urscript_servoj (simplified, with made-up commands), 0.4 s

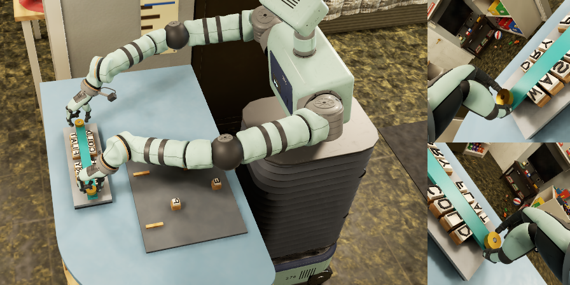R joints 84 35 -60 50 80 -62 39, 743 -153 56, 1 0 -100, 98 22 1, 22, tips 13 15 104, 13 63 105, 6 36 63. L joints 97 36 -91 51 91 -53 57, 742 138 59, 0 0 -100, -100 6 0, 15, tips 11 -20 104, 13 -58 105, 5 -37 59. Torso joints 182. Base. Camera 764 1157 1308, -25 -65 -72, -96 28 8
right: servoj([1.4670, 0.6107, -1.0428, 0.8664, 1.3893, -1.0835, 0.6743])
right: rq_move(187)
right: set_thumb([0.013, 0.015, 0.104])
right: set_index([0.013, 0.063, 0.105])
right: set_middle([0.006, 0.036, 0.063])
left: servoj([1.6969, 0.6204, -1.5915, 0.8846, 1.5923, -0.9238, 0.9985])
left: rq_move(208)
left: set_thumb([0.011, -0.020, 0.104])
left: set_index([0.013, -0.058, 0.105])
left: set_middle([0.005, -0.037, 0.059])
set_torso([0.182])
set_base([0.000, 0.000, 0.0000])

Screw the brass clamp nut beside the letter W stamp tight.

right: rq_move(185)
right: set_thumb([0.012, 0.015, 0.104])
right: set_middle([0.006, 0.037, 0.062])
left: rq_move(255)
left: set_thumb([0.006, -0.033, 0.102])
left: set_index([0.019, -0.045, 0.102])
